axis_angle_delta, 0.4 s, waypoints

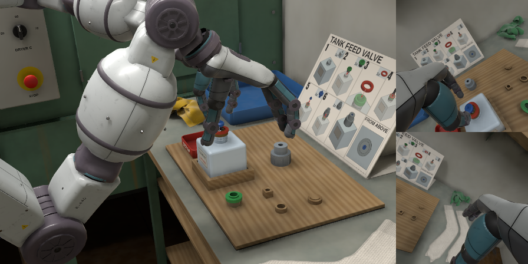R 601 -33 324, 1 0 -100, 100 0 1, 119, tips 21 -13 152, 30 130 154, 6 130 155. L 630 366 202, 0 -1 -100, -99 -16 0, 21, tips 21 -29 153, 23 -87 155, 8 -54 93. Base. Camera 388 -864 732, 13 89 -43, 98 -18 -7

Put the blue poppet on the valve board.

right position: 0.0 0.0 0.0; rotation: -0.08 -0.99 0.12 0.2
left position: 0.1 0.0 -3.5; rotation: -0.35 0.93 0.09 0.2; gripper: 2.1; thumb: 0.0 0.0 0.0; index: 0.0 0.0 0.0; middle: 0.0 0.0 0.0
base: 0.0 0.0 0.0
